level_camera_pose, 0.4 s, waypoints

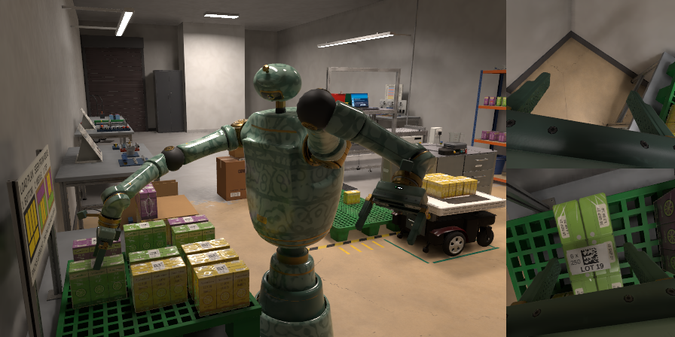R -509 558 1134, -32 94 -13, -39 0 92, 91. L 296 324 798, -51 66 -55, -73 0 68, 110. Base. Camera 838, 0 22 98, 100 0 0
R373639533468594487461500592091 L574581449449566445427500568110 B500500500

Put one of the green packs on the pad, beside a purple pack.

R373644533468594486461500592091
